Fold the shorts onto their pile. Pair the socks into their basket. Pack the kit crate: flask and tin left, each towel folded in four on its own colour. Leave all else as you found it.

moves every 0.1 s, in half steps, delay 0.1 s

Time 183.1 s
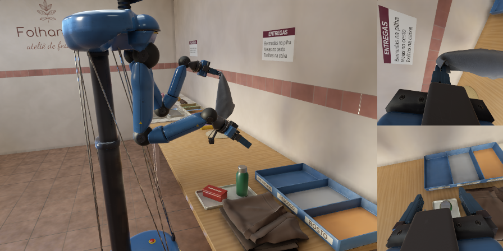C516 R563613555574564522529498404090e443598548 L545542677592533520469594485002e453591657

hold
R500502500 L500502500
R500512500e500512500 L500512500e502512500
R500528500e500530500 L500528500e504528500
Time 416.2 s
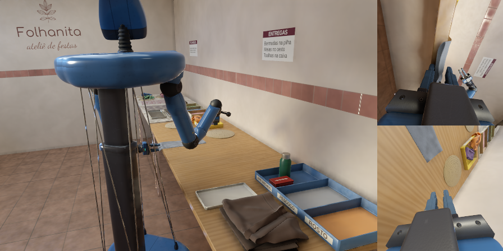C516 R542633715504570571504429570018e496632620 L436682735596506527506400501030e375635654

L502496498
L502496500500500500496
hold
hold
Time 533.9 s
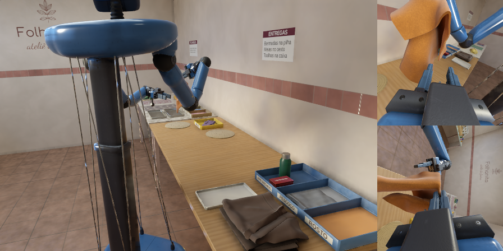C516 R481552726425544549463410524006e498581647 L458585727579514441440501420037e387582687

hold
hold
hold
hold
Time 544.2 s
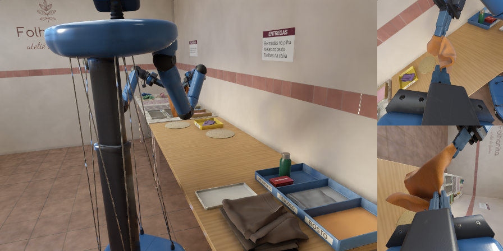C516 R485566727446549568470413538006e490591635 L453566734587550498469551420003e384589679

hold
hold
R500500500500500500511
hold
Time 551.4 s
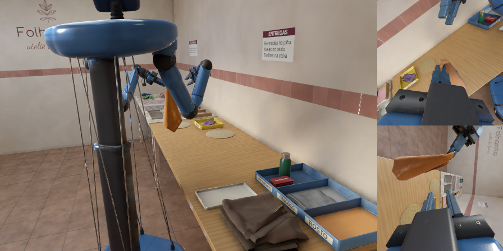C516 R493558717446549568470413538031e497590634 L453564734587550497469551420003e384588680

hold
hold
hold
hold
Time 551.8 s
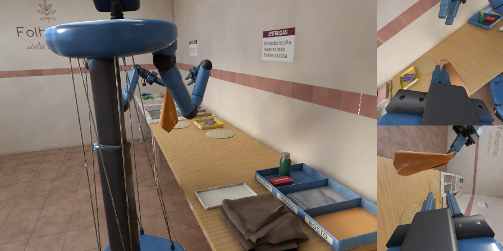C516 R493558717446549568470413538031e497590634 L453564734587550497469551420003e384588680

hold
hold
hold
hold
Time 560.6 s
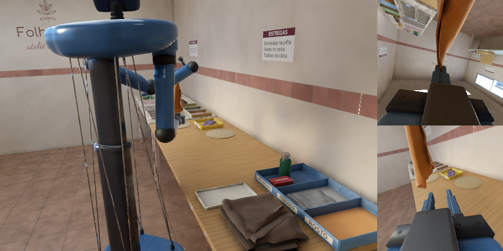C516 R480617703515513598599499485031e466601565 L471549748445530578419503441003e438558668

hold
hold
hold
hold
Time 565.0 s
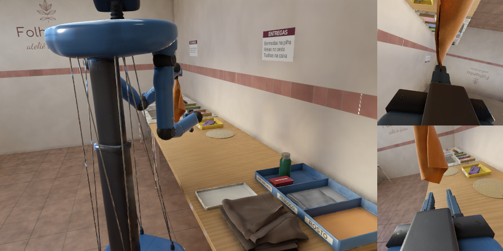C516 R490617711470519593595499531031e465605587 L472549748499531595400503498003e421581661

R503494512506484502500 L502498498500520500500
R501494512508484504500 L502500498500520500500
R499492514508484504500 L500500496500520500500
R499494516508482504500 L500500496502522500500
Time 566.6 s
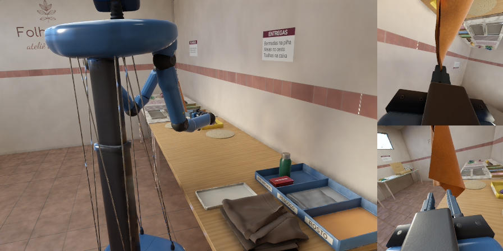C516 R489613720434499575575499566031e483602612 L473549747543531585410502544003e407590662

hold
hold
hold
hold
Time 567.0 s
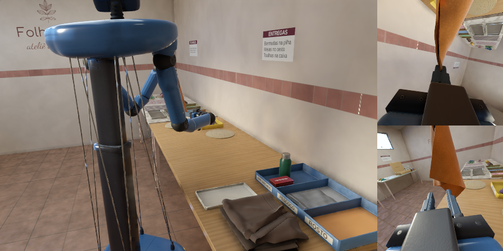C516 R489613720434499575575499566031e483602612 L473549747543531585410502544003e407590662

hold
hold
hold
hold
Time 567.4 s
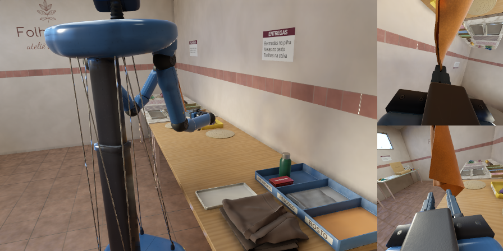C516 R489613720434499575575499566031e483602612 L473549747543531585410502544003e407590662

hold
hold
hold
hold
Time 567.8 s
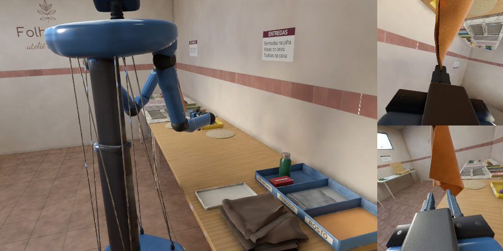C516 R489613720434499575575499566031e483602612 L473549747543531585410502544003e407590662

hold
R500504498 L500502500496500502500
R500508498 L500504500492500503500
R502510496 L500508500488500505500
R502512496498502500500 L502512500486500507500
R502514494 L502512500484500507500
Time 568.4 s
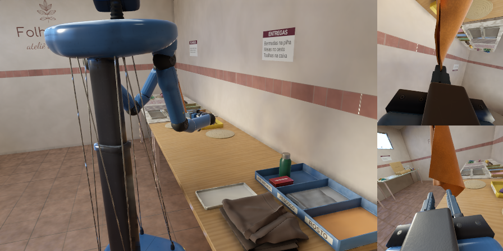C516 R490614720434499575575499566031e483602612 L473550747542536583410503544003e408588663

R503514492498502498500 L500512500483500509500
R504516492 L500512502481502509500
R502518494 L500514502479502509500
R502518494498502500500 L500514502481500509500
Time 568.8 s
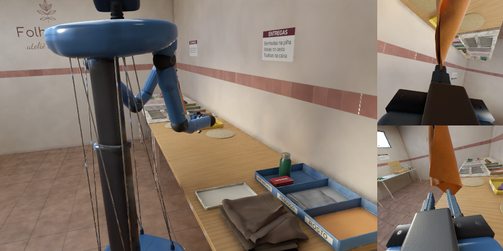C516 R490618718436501576576499564031e482602611 L473553748539549578410503544003e411585667

R504518492498502498500 L500516502481500511500
R506518492 L500514500481500511500
R504516494498502498500 L500514500481500509500
R502516496 L500516500482500507500
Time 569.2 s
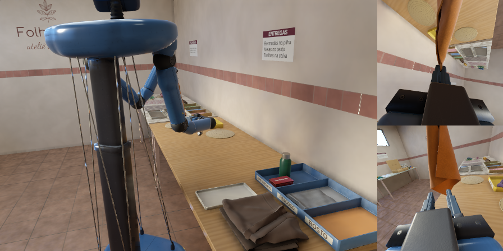C516 R491622717436502577577499564031e482602610 L473556748535563569410502543003e414580671

R502516496 L500516502483500509500
R502516496498502500500 L500518502483500509500
R502518494 L502518502481500509500
R502518494498502498500 L500520502481502509500
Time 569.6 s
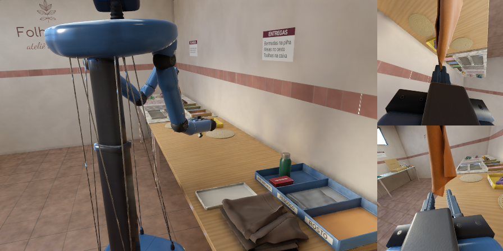C516 R492626716437503578578499563031e482603610 L473560749530574560410502543003e416576675

R502516496 L500518502481502509500
R502518496 L500518502481500509500
R504516498498502500500 L500516502483500509500
R504514498 L500518502486500507500
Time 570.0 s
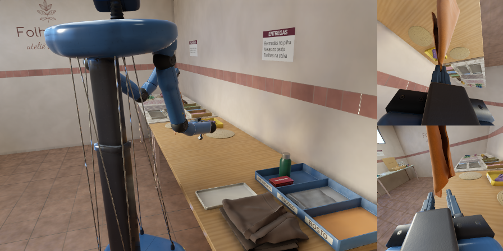C516 R493630715438504578579499562031e483603610 L473565749525584549410502543003e418571679

R502514498498502498500 L500514502486500507500
R502510498 L498512502488500505500
R500508498 L498508500492500503500
hold
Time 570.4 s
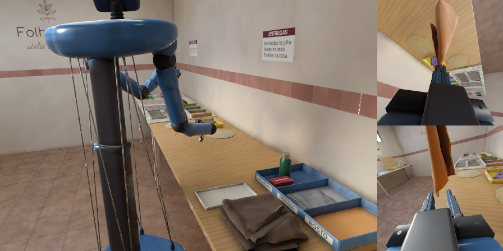C516 R493633715439506579579499561031e483602610 L473568750520590539409502542003e419567682

hold
hold
hold
hold
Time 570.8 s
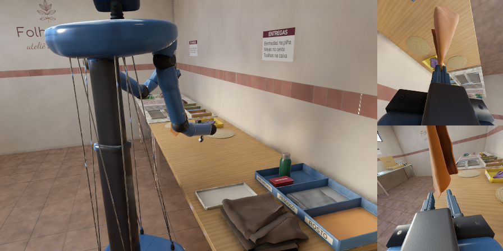C516 R493633715439506579579499561031e483602610 L473569750519590538409502542003e419567682

hold
hold
hold
hold
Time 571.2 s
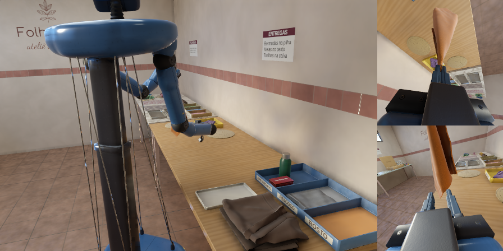C516 R493633715439506579579499561031e483602610 L473569750519590538409502542003e419567682

hold
hold
hold
hold
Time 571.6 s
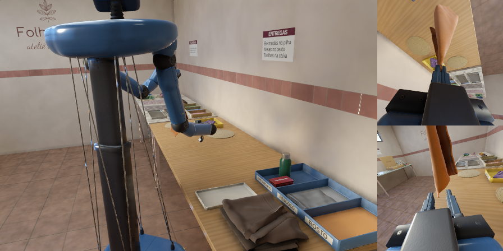C516 R493633715439506579579499561031e483602610 L473569750519590538409502542003e419567682

hold
hold
hold
hold
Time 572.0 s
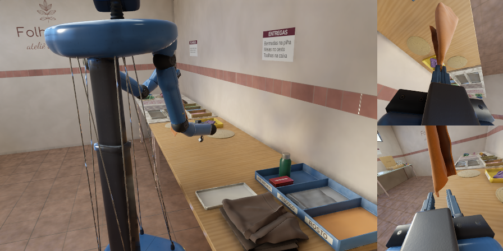C516 R493633715439506579579499561031e483602610 L473569750519590538409502542003e419567682

hold
hold
hold
hold
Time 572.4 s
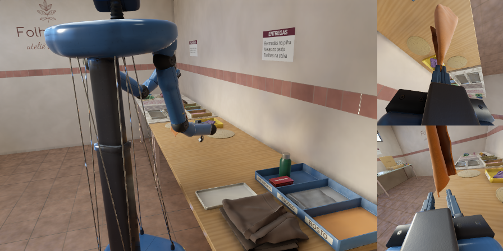C516 R493633715439506579579499561031e483602610 L473569750519590538409502542003e419567682

hold
hold
hold
hold
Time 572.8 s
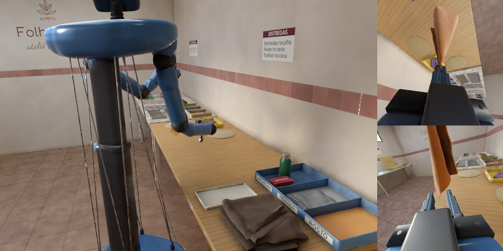C516 R493633715439506579579499561031e483602610 L473569750519590538409502542003e419567682

hold
hold
hold
hold
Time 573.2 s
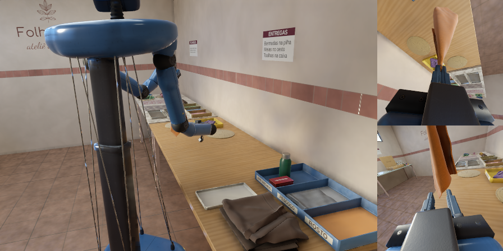C516 R493633715439506579579499561031e483602610 L473569750519590538409502542003e419567682

hold
hold
hold
hold
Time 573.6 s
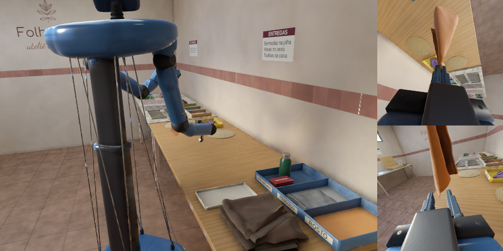C516 R493633715439506579579499561031e483602610 L473569750519590538409502542003e419567682

hold
hold
hold
hold
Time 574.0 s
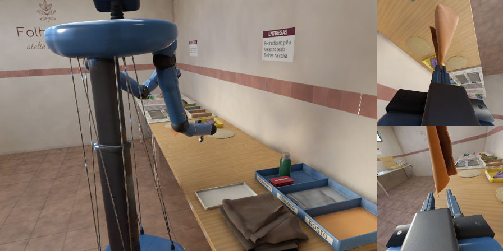C516 R493633715439506579579499561031e483602610 L473569750519590538409502542003e419567682

hold
R500498496500504500500 L500498500496488494500
R499498492498506500500 L500498500493472488500
R497498490496510498500 L500498500491456481500
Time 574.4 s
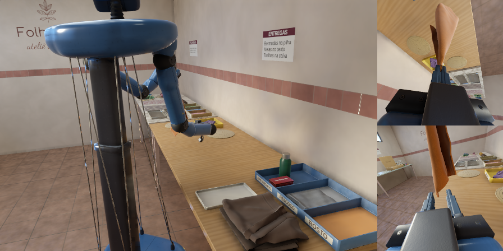C516 R493633715440506580580499560031e482603609 L473569750520590538408504539003e419567683

R497498490496512498500 L500498498488442475500
R495496490496512498500 L498498498484426469500
R493496488496514498500 L498498500482414465500
R493496486496516498500 L500498500482410465500
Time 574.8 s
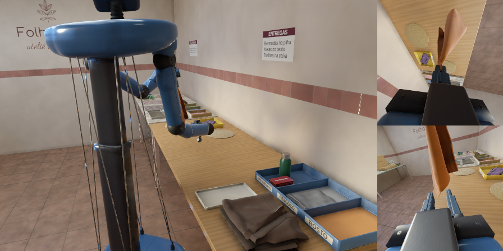C516 R493633713447510584585500553031e477604603 L473569750520590538403524495003e419566683

R495494486496516498500 L500498498482410463500
R495494484494516498500 L500500498482410463500
R493496482494516498500 L500500500480410463500
R493496484496516498500 L500498500480410461500
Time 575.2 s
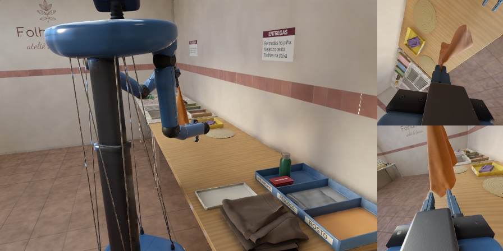C516 R492632709458514590591500542031e470605595 L473569749519590539439542433003e420567682

R493496486496514498500 L500498500482410461500
R493496488496514498500 L500500500482410463500
R495494488496512498500 L500500498480410463500
R497496490498510498500 L500498498480410463500
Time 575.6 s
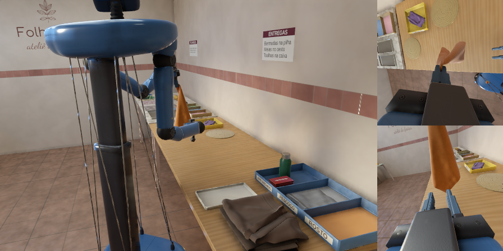C516 R490631706469518593595499532031e465605587 L474569748518590539509538408003e420566682

R500498494498508500500 L500498500480410463500
R500498498 L500500500482410461500
L500500500482410461500
L500500498480410463500
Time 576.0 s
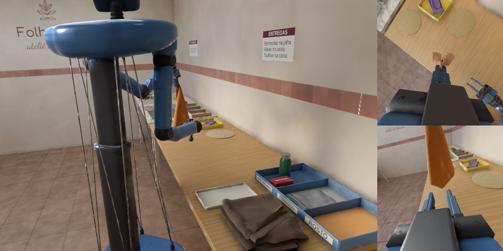C516 R490631705474520595596499526031e463605583 L474569748518591539574514434003e420566683

L500500498480410463500
L500500500482410461500
L500500500482410461500
L500500500480410463500
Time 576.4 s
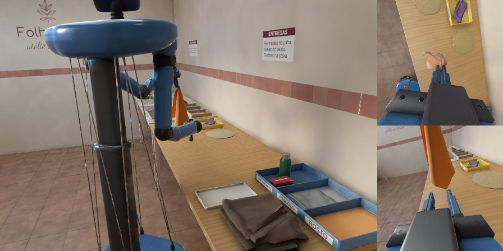C516 R490631705474520595596499526031e463605583 L475569748518591538598482496003e420567682

L498498500480410463500
L498498500482410463500
L500498498482410463500
L502498498482410461500
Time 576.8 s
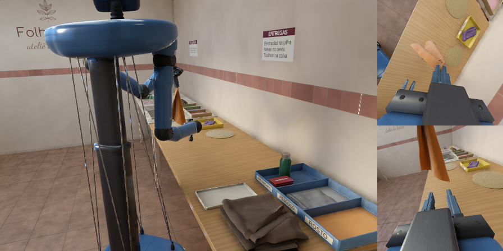C516 R490631705474520595596499527031e463605583 L475569749518591537569461561003e420566683

L502498500482412463500
L500500500484422467500
L498500500486434473500
L498500500489448479500
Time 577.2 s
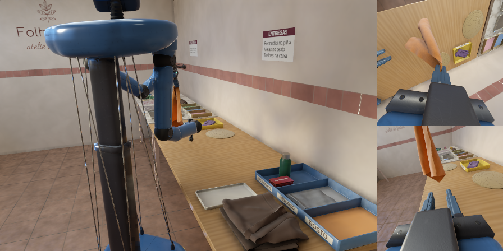C516 R490631705474520595596499527031e463605583 L475569750519591537506461592003e420566682

L498498500493462484500
L500500498497480492500
L500500498498494498500
hold
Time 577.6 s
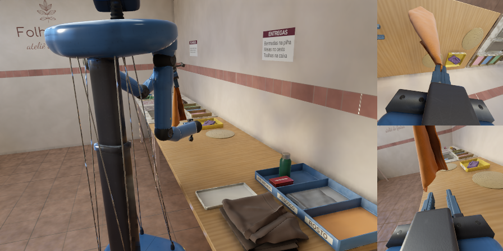C516 R490631705474520595596499527031e463605583 L474569750519591537474468591003e420566682

hold
hold
hold
L500498500496498496500
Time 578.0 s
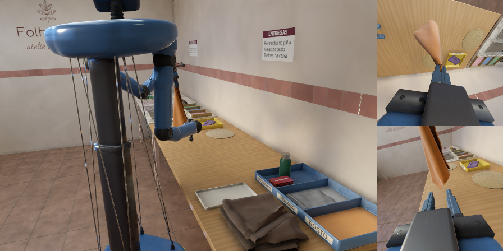C516 R490631705474520595596499527031e463605583 L475569750519591537474468591003e420566682

L500498500493498490500
L502498500489496485500
L502500500485496485500
L504498500483496483500
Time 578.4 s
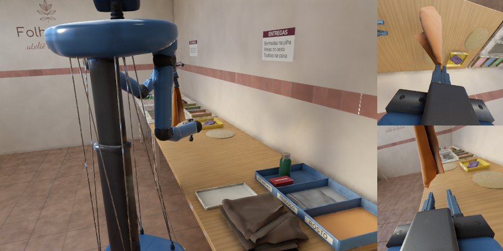C516 R490631705474520595596499527031e463605583 L475569750524591533470474592003e418566684

L504498498483494481500
L504498498483494481500
L504498500485496483500
L502500500487496485500
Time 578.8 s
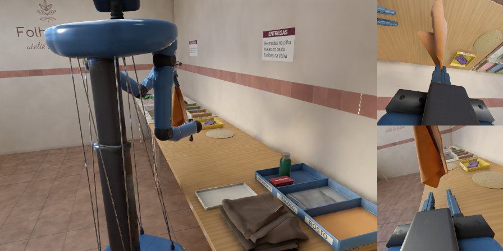C516 R490631705474520595596499527031e463605583 L476569750535591523464491593003e415566687

L500500500491498489500
L500500500494500494500
hold
hold
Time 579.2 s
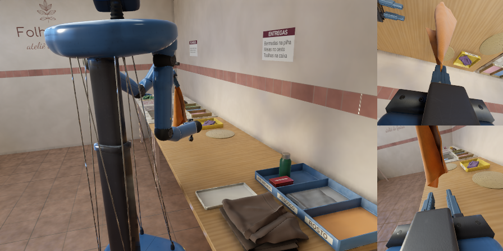C516 R490631705474520595596499527031e463605583 L476569750543589517463500593003e413566689

hold
hold
hold
hold
